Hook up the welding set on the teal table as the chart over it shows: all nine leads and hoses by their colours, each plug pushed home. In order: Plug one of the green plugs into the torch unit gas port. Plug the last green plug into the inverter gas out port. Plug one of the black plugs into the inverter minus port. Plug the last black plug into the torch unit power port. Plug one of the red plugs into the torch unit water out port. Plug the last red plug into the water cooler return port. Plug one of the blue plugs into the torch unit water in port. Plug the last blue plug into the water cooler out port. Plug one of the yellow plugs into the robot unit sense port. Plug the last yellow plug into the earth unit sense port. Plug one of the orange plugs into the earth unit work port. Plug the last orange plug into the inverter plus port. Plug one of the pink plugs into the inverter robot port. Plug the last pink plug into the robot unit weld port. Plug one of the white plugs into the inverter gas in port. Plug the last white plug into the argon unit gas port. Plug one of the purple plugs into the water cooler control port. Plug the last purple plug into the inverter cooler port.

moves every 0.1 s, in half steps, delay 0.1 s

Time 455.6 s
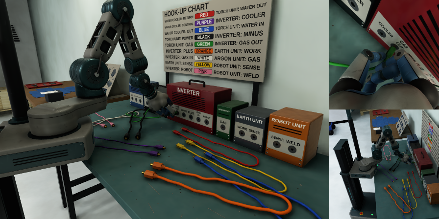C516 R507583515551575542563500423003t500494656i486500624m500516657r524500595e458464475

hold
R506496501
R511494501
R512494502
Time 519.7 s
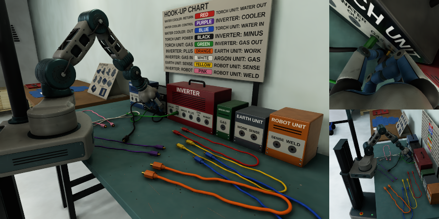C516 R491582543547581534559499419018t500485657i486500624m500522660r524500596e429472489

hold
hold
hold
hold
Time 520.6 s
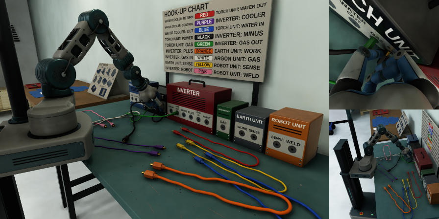C516 R491582543547581534559499419017t500485657i486500624m500521660r524500596e429472489

hold
hold
Rt500493500i499500500m500505499
Rt500493499i499500500
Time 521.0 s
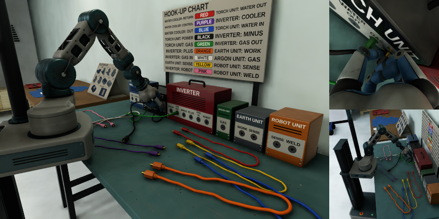C516 R491582544548581534559499419017t500485657i486500624m500521660r524500596e429472489

Rt500493498i500500499m500505499
Rt500491500i500500499m500504499
Rt500486503m500498498
Rt500493505m500496499
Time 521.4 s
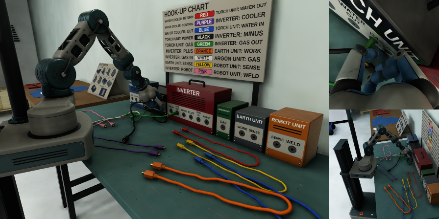C516 R491581544548581534559499419025t500483652i486500625m500527659r524500596e429473489

Rt500497504m500495499
Rt500499503
hold
Rt500497502
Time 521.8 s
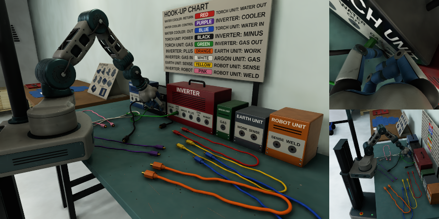C516 R491581544548581534559499420022t500482655i486500625m500523657r524500596e429472489

hold
hold
Rt500495503
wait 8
R497480494
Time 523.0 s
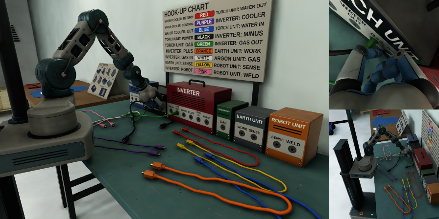C516 R491581544548581535559499420021t500483655i486500625m500523657r524500596e429472489

R487460479499498502500
R479444459496490507500
R479442438490484513500
R487448417487482516500
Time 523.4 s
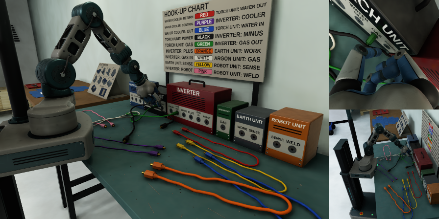C516 R488571536542584535564500423025t500478657i487500626m500522657r524500596e424464480

R494458403487480516500
R501472395488480514500
R507484392489484512500
R513496395490488510500
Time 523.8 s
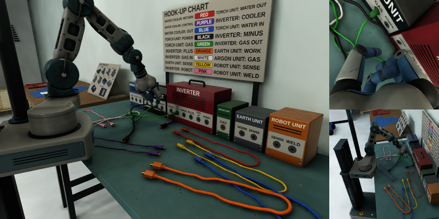C516 R487565518531589533573500432025t500478657i487500626m500522657r524500596e423458469

R516506401491490509500
R516516413494492506500
R516522426497496505500
R511528447
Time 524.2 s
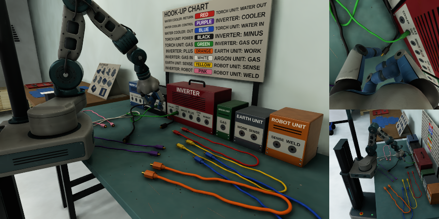C516 R489567499525592531577500437025t500478657i487500626m500522657r524500596e425456462

R508530465
R503520481
hold
R501500498498500499500
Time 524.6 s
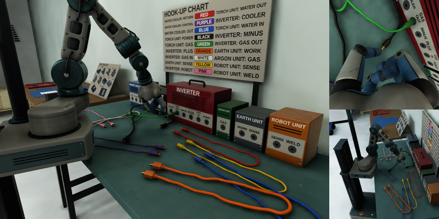C516 R491572493524592530578501437025t500478657i487500626m500522657r524500596e431457460

hold
hold
R509510512
R520522522e528518516
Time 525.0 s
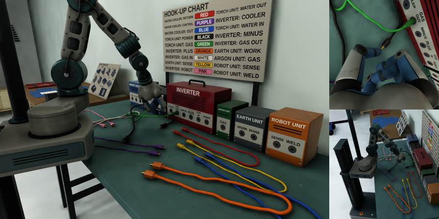C516 R491572493524592530578500437025t500478657i487500626m500522657r524500596e431457460

R523534529495498504500
R519540527491496509500
R519542524488496509500
R519542520488498509500
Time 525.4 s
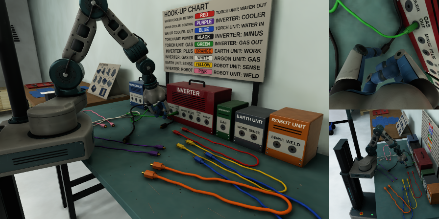C516 R495579499520595526579500438025t500478657i487500626m500522657r524500596e439461465

R514538517489496508500
R511536513490496506500
R509532509493498505500
R505528507494498503500
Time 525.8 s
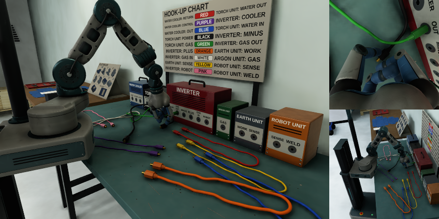C516 R498587502514597519580500440025t500478657i487500626m500522657r524500596e448466471

R503522502496500503500
R502516501
R500508500500500500500
hold
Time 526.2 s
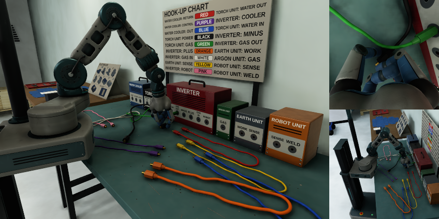C516 R499592502512598516580500440025t500478657i487500626m500522657r524500596e452470473

hold
hold
Rt500506500m500495500
Rm500493499
Rm500492498
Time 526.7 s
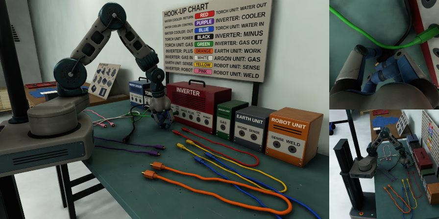C516 R498592502512598516580500441021t500481658i487500626m500521658r524500596e452470473

Rt500506499m500491497
Rt500509498m500490497
Rt500511497
Rt500512495
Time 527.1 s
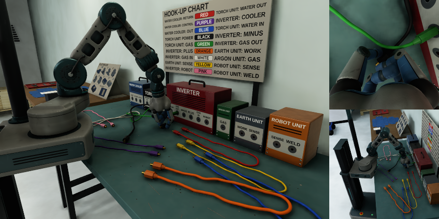C516 R498591502512598517580500441019t500484659i487500626m500521659r524500596e452470473

Rt500512494
Rt500511493
hold
hold
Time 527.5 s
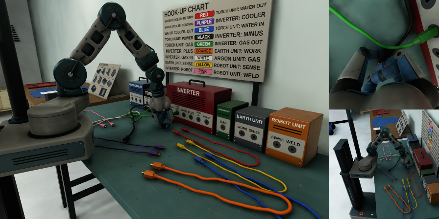C516 R498591503512598516580500441017t500486657i487500626m500522660r524500596e452470473

hold
hold
R492502489
R481500480500498500500
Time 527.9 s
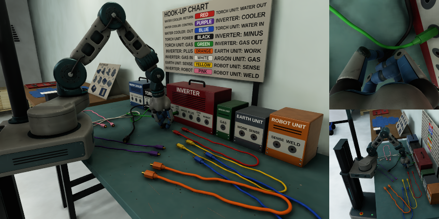C516 R498591502513598516580500441017t500487656i487500626m500523660r524500596e451469473

R477498476500490500500
R479496479499480502500
R486496483499470502500
R492498486499460502500
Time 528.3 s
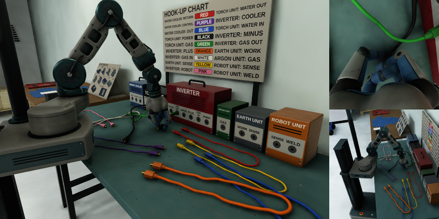C516 R494591498511598517586500449017t500488656i487500626m500524660r524500596e450468471

R492498486499454502500
R492498486499450502500
R491498483499446502500
R492498482497442501500
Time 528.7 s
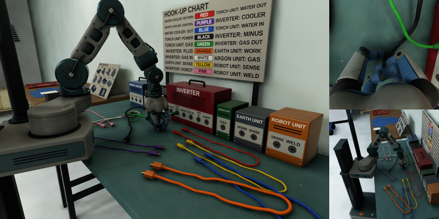C516 R492590495503598519599500485017t500488656i487500626m500524661r524500596e453467468

R493498480497438501500
R493498480498436499500
R494498478498434499500e507502492
R494498478497434501500
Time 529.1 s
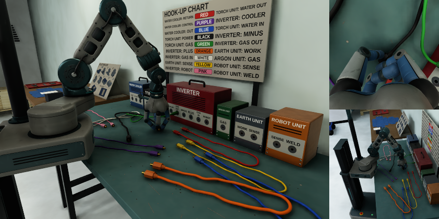C516 R490590491496598518597500525017t500488656i487500626m500524661r524500596e455466466

R494500478497432501500
R496500477498434499500
R499500477498436499500
R500500479498436499500
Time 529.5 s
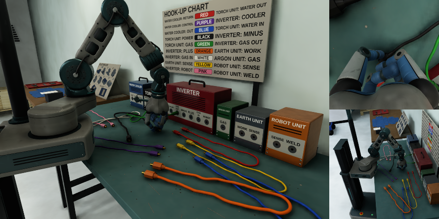C516 R489590486489599513575500566017t500488656i487500626m500524661r524500596e457467465

R503502481498440499500
R507504483498444499500
R509504484498448499500
R511504488499452497500
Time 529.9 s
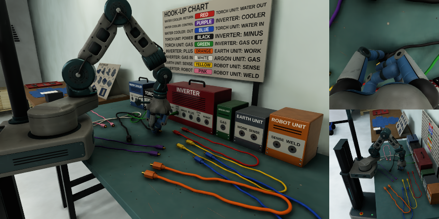C516 R490590482486599506541500591018t500488656i487500626m500524661r524500596e459467465

R511502492499456497500
R511502492498462499500
R513504493498476499500
R516506495500488500500
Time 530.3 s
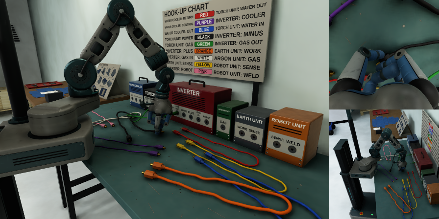C516 R492591480486599502513500599018t500488656i487500626m500524661r524500596e462468466

R514506496
hold
Rt500493503
Rt500490505
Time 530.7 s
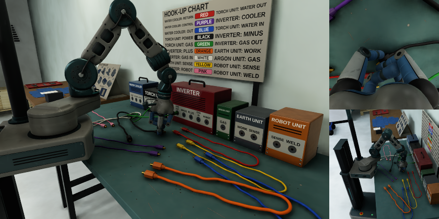C516 R494591480486599502509499600018t500488656i487500626m500524660r524500596e463468466

Rt500489505
Rt500495502
Rt500500501
Rt500494500m500503500
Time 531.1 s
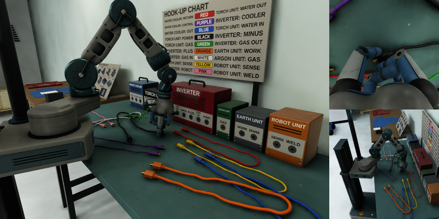C516 R494591480486599501509500600021t500478660i487500626m500518658r524500596e463468466

Rt500490500m500505500
Rm500506500
Rt500488500m500504500
Rt500492501m500501500
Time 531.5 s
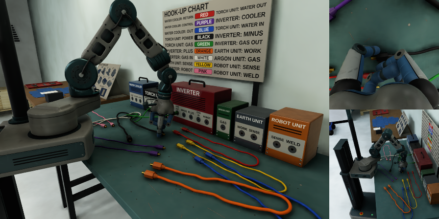C516 R494591480486599501509500600035t500470659i487500626m500524659r524500596e463468466

Rt500497502m500497500
Rt500507502m500494500
Rt500507502m500496500
Rt500507502m500494499
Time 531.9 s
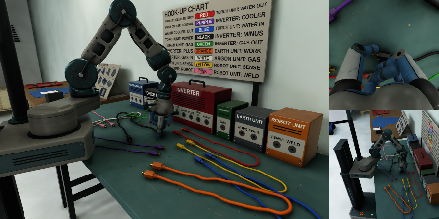C516 R494591479486599501510501600034t500470661i487500626m500523660r524500596e463468466

Rt500511499m500491497
Rt500514497m500488496
Rt500516493m500487495
Rt500511495m500487495
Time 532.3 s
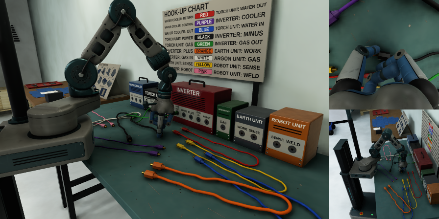C516 R494591479486599500510502600032t500473662i487500626m500524661r524500596e463468466

Rt500506496m500487495
Rt500505496
R499500502503502499500t500505496
R502482501503506499500t500507495
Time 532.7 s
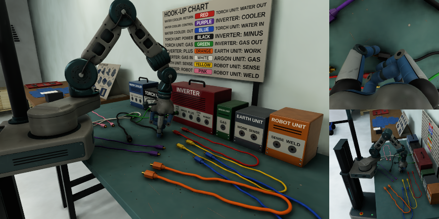C516 R494591480486599501509501600032t500472660i487500626m500523660r524500596e463468466

R503470499502514501500t500510495m500488495
R501476498500526500500t500513495
R500488500500538500500t500514497e485496494
R500494500500544500500e487500495
